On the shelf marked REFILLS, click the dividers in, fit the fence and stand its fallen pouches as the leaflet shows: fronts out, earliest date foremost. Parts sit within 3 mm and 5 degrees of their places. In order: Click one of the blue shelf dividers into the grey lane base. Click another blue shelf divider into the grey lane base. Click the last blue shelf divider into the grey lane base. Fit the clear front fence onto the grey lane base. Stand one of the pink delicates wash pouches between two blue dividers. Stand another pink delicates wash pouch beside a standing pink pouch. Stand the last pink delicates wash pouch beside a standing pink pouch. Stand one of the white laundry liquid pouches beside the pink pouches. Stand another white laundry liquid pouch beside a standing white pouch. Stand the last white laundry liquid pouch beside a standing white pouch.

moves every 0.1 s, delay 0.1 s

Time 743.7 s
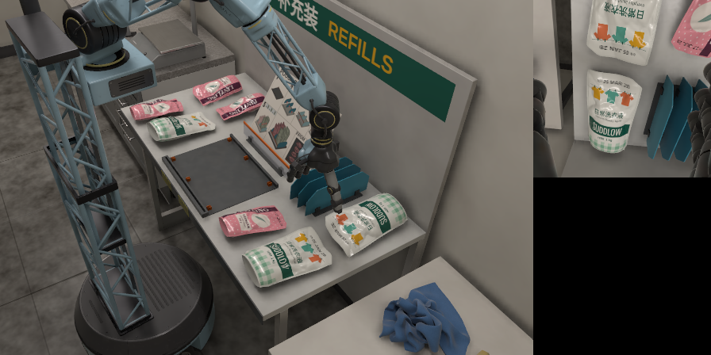C541 R535757527500600500441500581152t500408676i530590678m500590678r470590678e461599537

hold
R500498500
R500492500e500493500
R500485500e500485500
R500478501e500478500
R499473501e499475500
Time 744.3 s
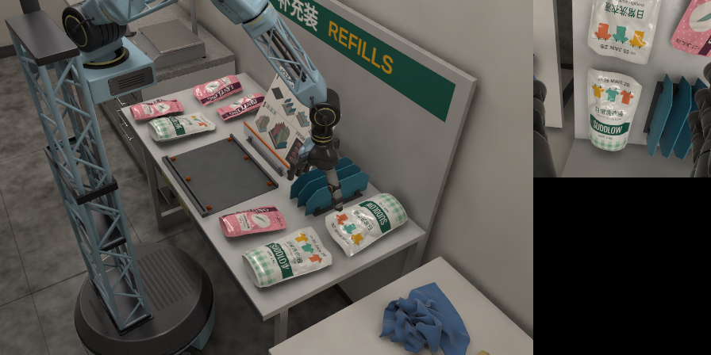C541 R535754527500600500441500581152t500408676i530590678m500590678r470590678e461596537

R499472500e498474500
R499474500e499476500
R500478500e500478500
R500479500e501478500
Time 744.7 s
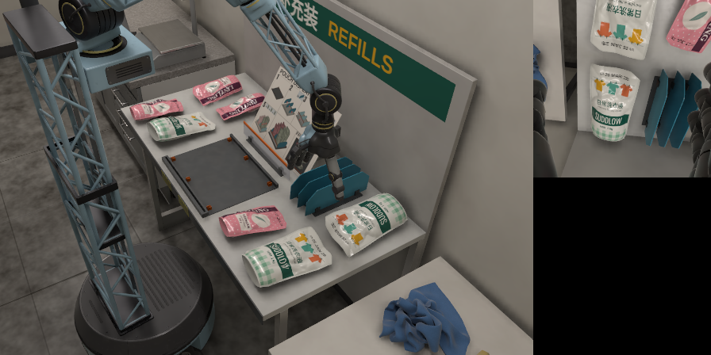C541 R535743527500600500441500581152t500408676i530590678m500590678r470590678e460586537

R500478500e501478500
R500477500e500477500
R500477500e500477500
R499477501e500477500
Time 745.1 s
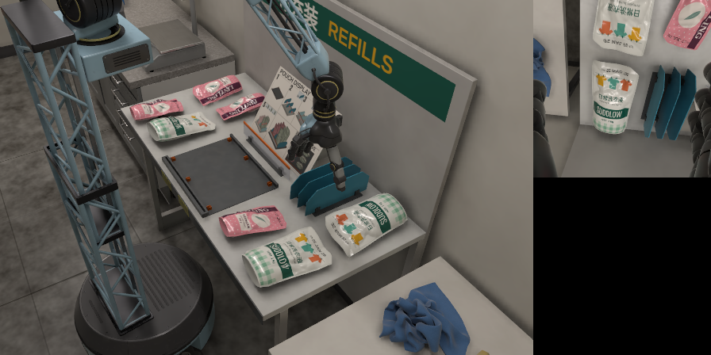C541 R535734527500600500441500581152t500408676i530590678m500590678r470590678e460577537

R500479501e501479500
R500485500e502483499
R500493500
hold
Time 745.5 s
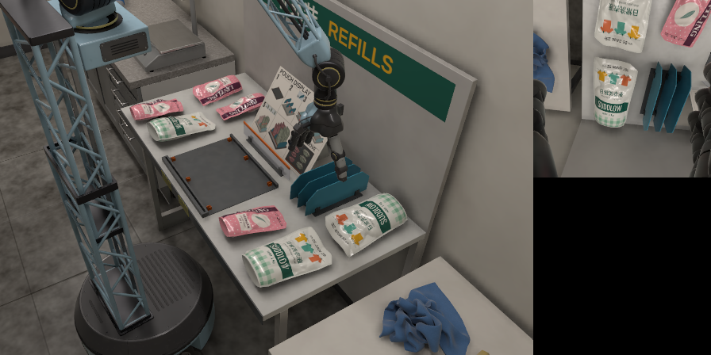C541 R535726527500600500441500581152t500408676i530590678m500590678r470590678e461568537

hold
hold
hold
hold
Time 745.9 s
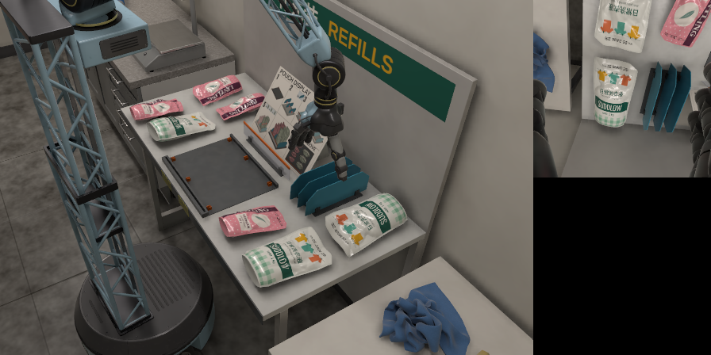C541 R535726527500600500441500581152t500408676i530590678m500590678r470590678e461568537

R499503500
R497508502
R495518505500501500500
R495526508500502500500
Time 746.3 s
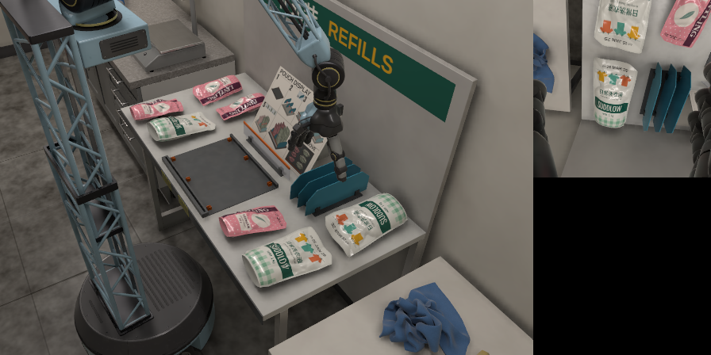C541 R534727527499600500441500581152t500408676i530590678m500590678r470590678e461569537

R493537511500502500500
R491544512500502500500
R489548512500502500500
R489549512499503500500
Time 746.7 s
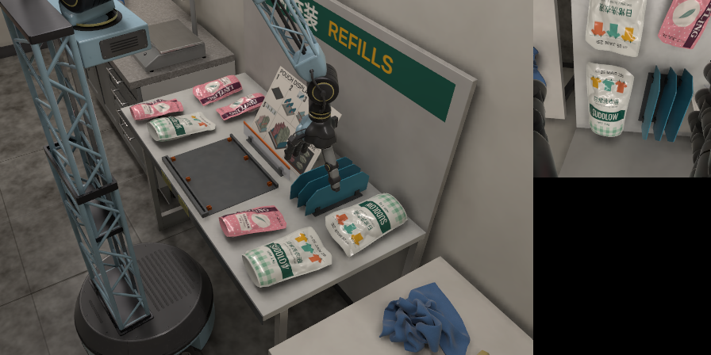C541 R532741531499600501444499583152t500408676i530590678m500590678r470590678e467576537

R490549512
R490549513500502499500
R490548513500503499500
R489546512
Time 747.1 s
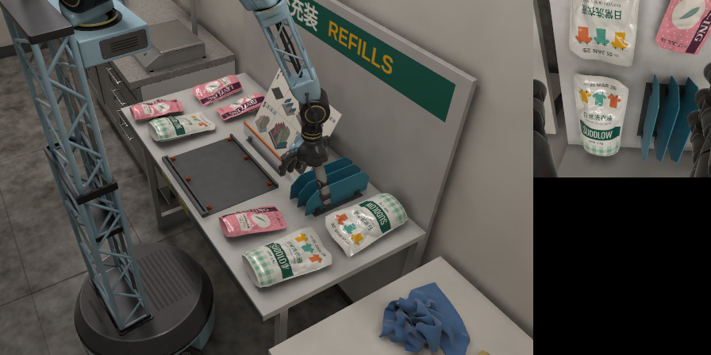C541 R528761536499600500446499584152t500408676i530590678m500590678r470590678e475589540

R491540512500502500500
R492533509
R494522506
R496514503499501499500
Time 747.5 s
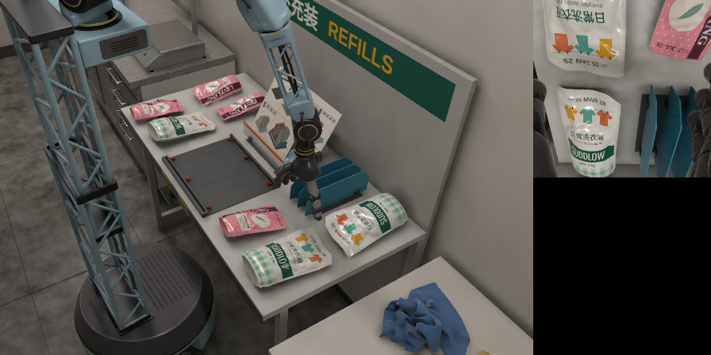C541 R524778541499600501449499586152t500408676i530590678m500590678r470590678e480602543

R498506502
R499502502500500500500
hold
hold
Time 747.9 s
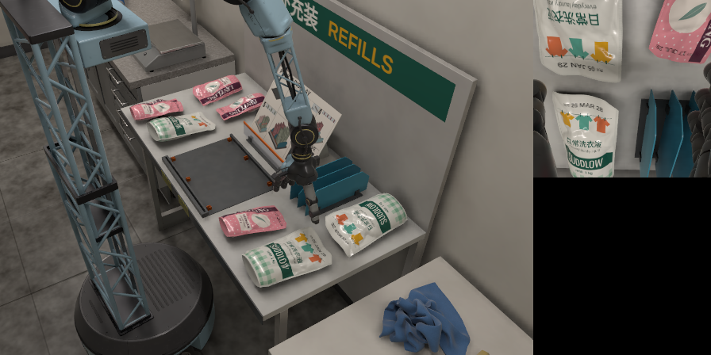C541 R523782542500600500450500586152t500408676i530590678m500590678r470590678e482604544

hold
R501500506t500503500i500497500m500497500r500497500
R503501512t500507500i500493500m500493500r500493500
R507502522t500509500i500491500m500491500r500491500
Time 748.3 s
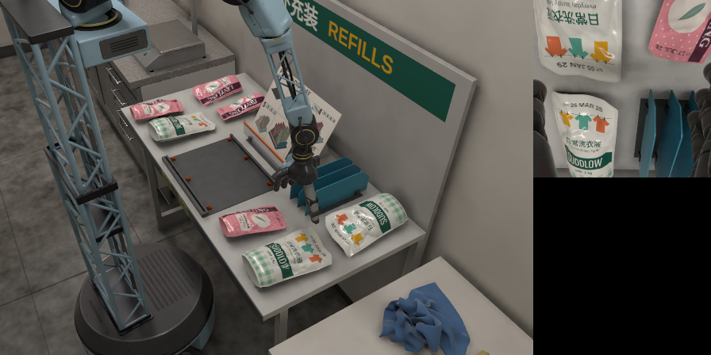C541 R523782542499600500450500586152t500408676i530589678m500589678r470589678e482604544

R510503530501500501500t500510499i500490499m500490499r500490499
R513503536502499501500t500509499i500490499m500490499r500490499
R514504537t500508500i500490500m500490500r500490500
R514504537501499501500t500507500i500490500m500490500r500490500
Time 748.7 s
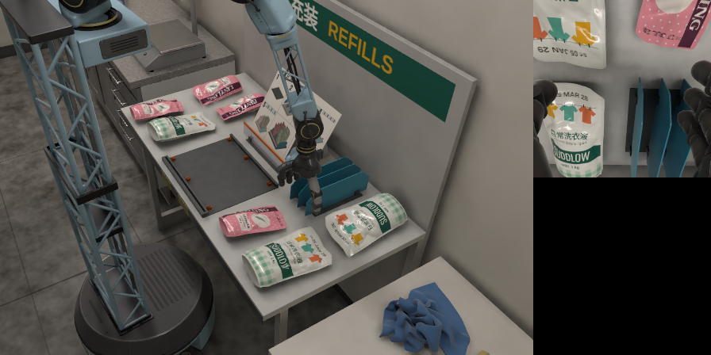C541 R527783553499600501449498586132t500421676i530576678m500576678r470576678e485606551

R514504538501499501500t500507500i500490500m500490500r500490500
R514504538t500507500i500489500m500489500r500489500
R513504537501500500500t500508499i500489500m500489500r500489500e509508524
R514504536502499501500t500508499i500489500m500489500r500489500e508509523
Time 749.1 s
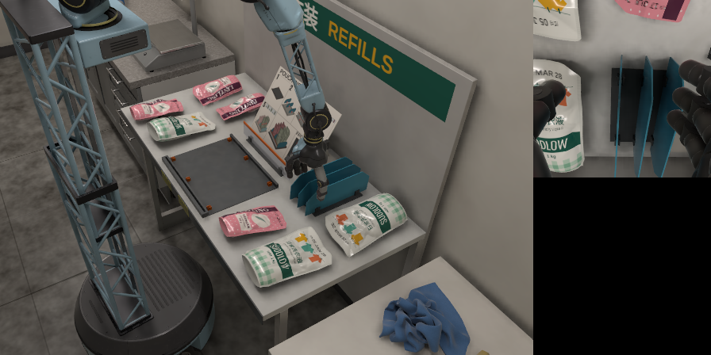C541 R533785568497600503448496586111t500429676i530563678m500563678r470563678e489609560

R514505537t500509500i500489500m500489500r500489500e507510521
R514505537t500509500i500489500m500489500r500489500e507510521
R512505538501500500500t500510500i500489500m500489500r500489500e506509521
R513504538502499500500t500510500i500489500m500489500r500489500e506510522
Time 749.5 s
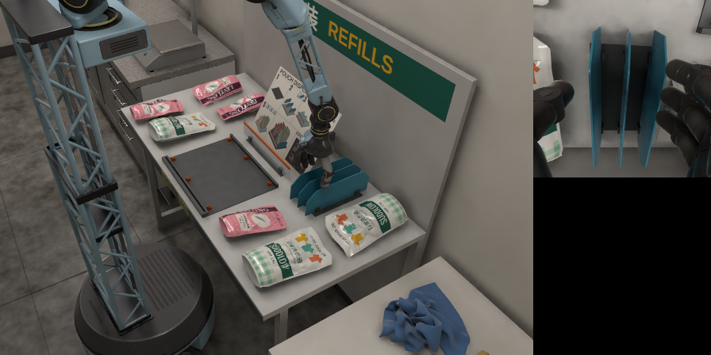C541 R539787583496600504448494585088t500438676i530549678m500549678r470549678e493613569

R513505538502499501500t500510500i500488500m500488500r500488500e505511522
R514504537t500510500i500488500m500488500r500488500e505512521
R512505533501500501500t500511500i500488500m500488500r500488500e504512519
R509503525501499500500t500511500i500489500m500489500r500489500e503509513
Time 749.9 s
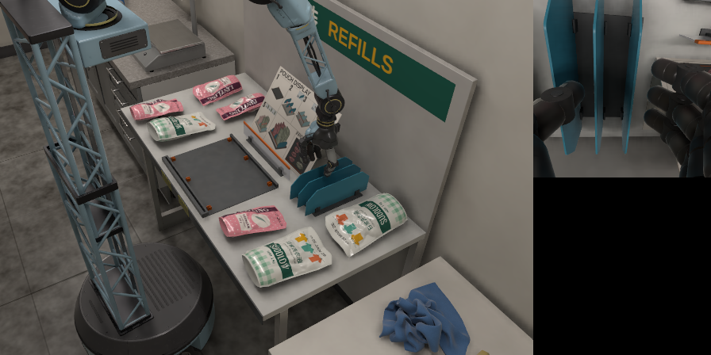C541 R545789598495600506447492584063t500450676i530535678m500535678r470535678e495618578

R506502516t500512500i500489500m500489500r500489500
R503500508t500512500i500495500m500495500r500495500
Rt500512500i500495500m500495500r500495500
Rt500512500
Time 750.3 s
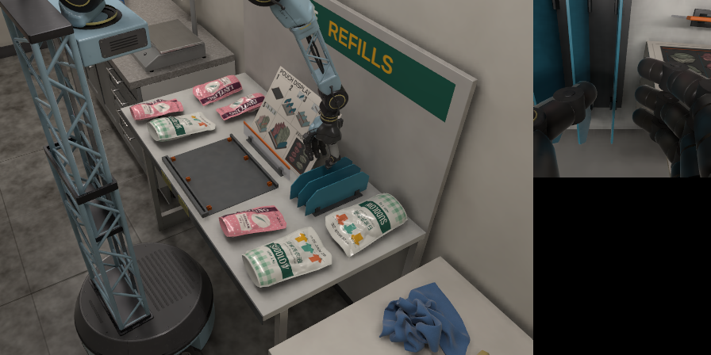C541 R548790606495600507446491584037t500463676i530523678m500523678r470523678e496620583

Rt500505500i500499500m500499500r500499500
Rt500506498i500496499m500496499r500496499
R500501500t500502500i500499500m500499500r500499500
R500504500t500505500
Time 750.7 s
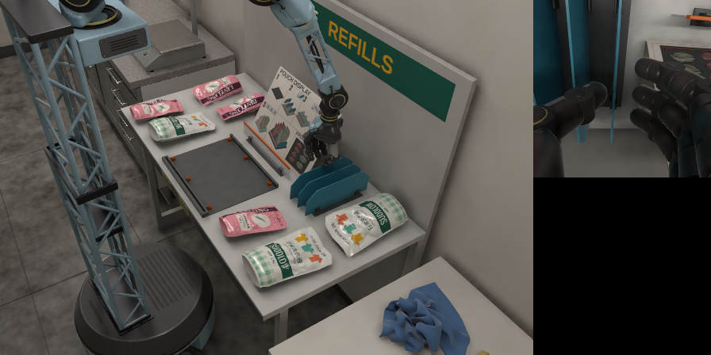C541 R548790606495600507446491584025t500472676i530520678m500520678r470520678e496620583

R499508499t500506498i500497499m500497499r500497499
R500515498t500500501i500501500m500501500r500501500
R500521498t500499500i500501500m500501500r500501500
R500522499t500500501
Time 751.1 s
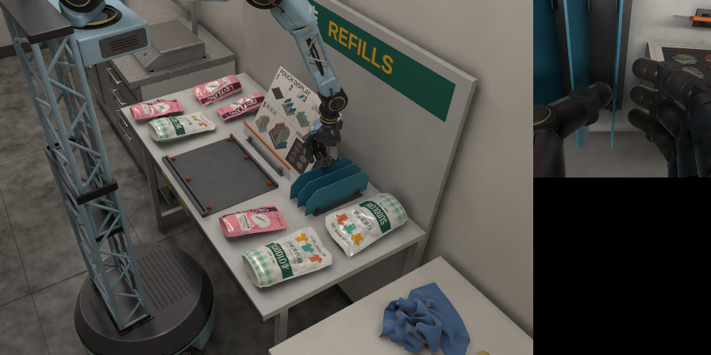C541 R548793605495600507446491584018t500477675i530518677m500518677r470518677e496623582

R500517499
R500512499
R500509499
R500506500
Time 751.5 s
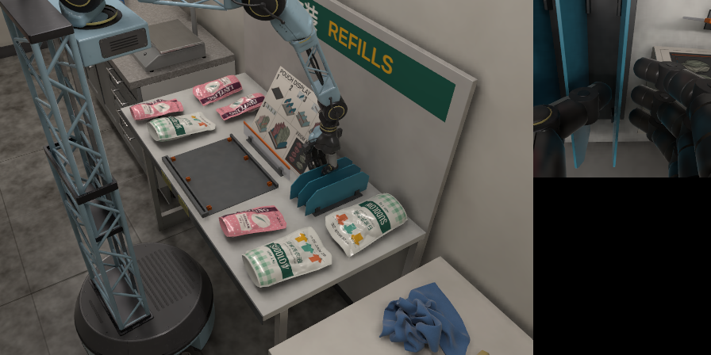C541 R548800605495600507446491584020t500477676i530520678m500520678r470520678e497631582

hold
R500500500
hold
hold
Rt500503500i500498500m500498500r500498500
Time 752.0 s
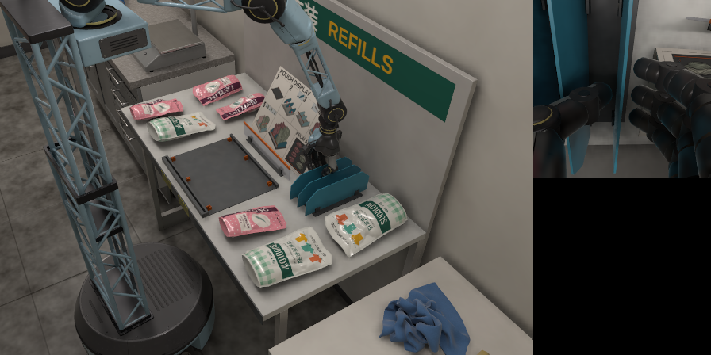C541 R548802605495600507446491584020t500477676i530520678m500520678r470520678e496632582

Rt500505500i500496500m500496500r500496500
hold
Rt500505500i500496500m500496500r500496500
Rt500505500i500496500m500496500r500496500
Rt500505500i500496500m500496500r500496500
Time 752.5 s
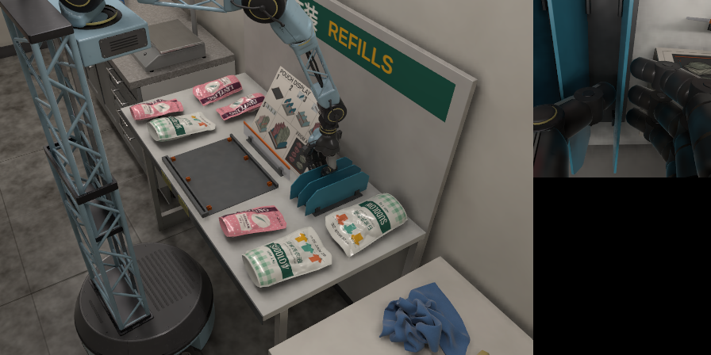C541 R548802605495600507446491584011t500482676i530516678m500516678r470516678e496632582

Rt500505500i500496500m500496500r500496500
Rt500505500i500496500m500496500r500496500
Rt500505500i500496500m500496500r500496500
Rt500499500i500501500m500499500r500496500
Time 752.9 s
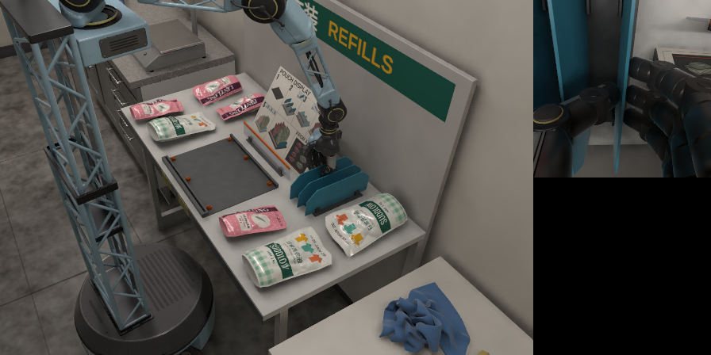C541 R548802605495600507446491584001t500487676i530512678m500511678r470511678e497632582

Rt500507497i500497499m500497499r500498499
Rt500516493i500492497m500493497r500494497
Rt500523488i500488495m500489495r500490495
Ri500488495
R500498500t500521489i500487495m500488495r500489495
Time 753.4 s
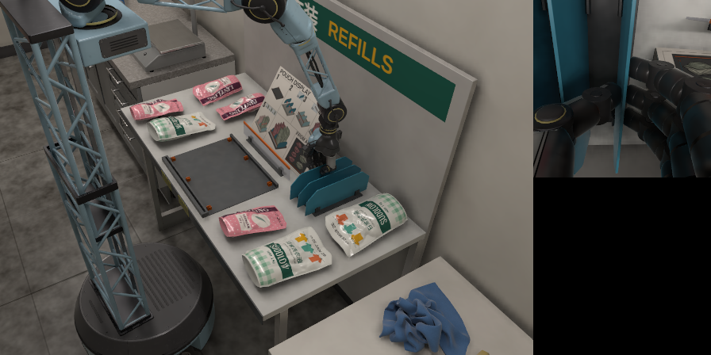C541 R548802605495600507446491584000t500489676i530511678m500510678r470509678e497632582

R501493500
R501488500
R501485500
R499481500
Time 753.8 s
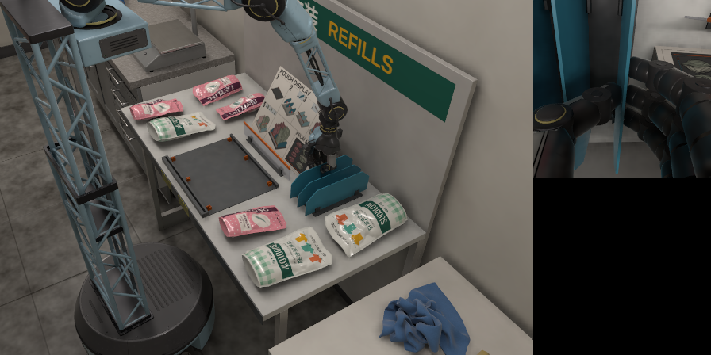C541 R548800605495600507446491584000t500490675i530511678m500510678r470509677e496630582

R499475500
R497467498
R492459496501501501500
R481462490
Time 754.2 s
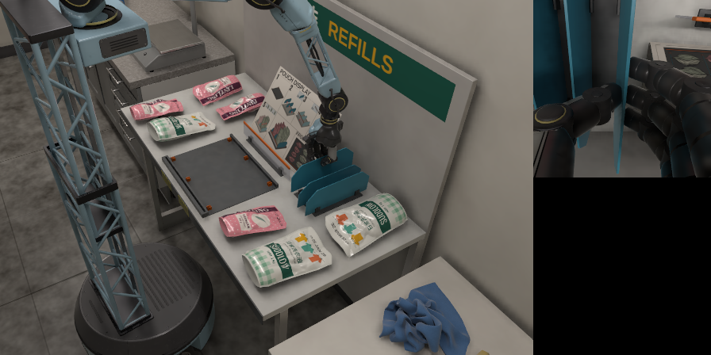C541 R548790605495600507446492584000t500490675i530510678m500510678r470509677e496620581

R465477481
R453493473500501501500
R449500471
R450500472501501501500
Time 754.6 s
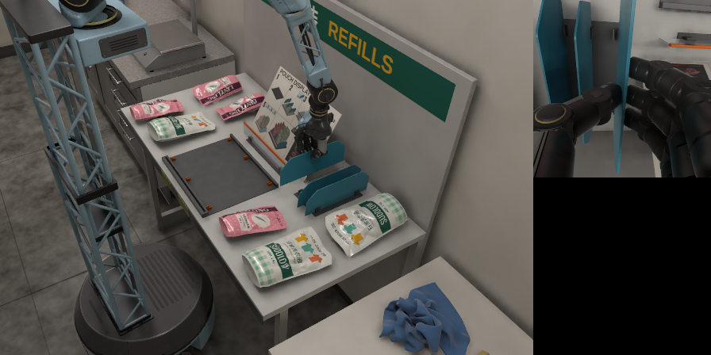C541 R535780598495600508448491585000t500490675i530510678m500510678r470509677e493606576

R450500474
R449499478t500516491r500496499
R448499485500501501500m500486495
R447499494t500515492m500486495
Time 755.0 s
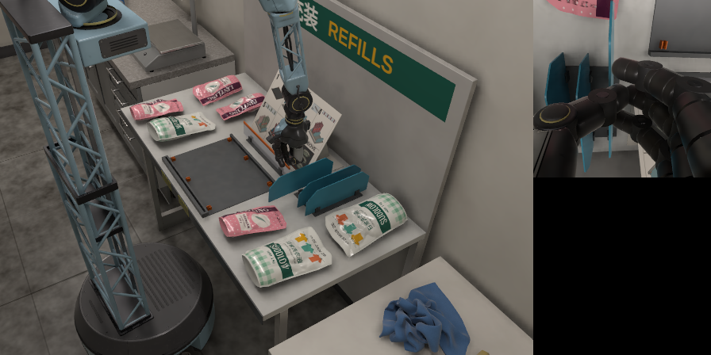C541 R515780588495599509448490585000t500496673i530499673m500511678r470499673e490599569

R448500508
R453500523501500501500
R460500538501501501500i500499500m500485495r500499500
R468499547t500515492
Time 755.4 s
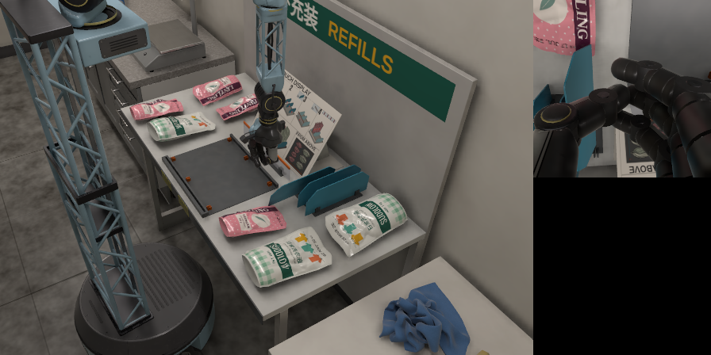C541 R494780590495599510449489586000t500497673i530498673m500512678r470498673e490595574

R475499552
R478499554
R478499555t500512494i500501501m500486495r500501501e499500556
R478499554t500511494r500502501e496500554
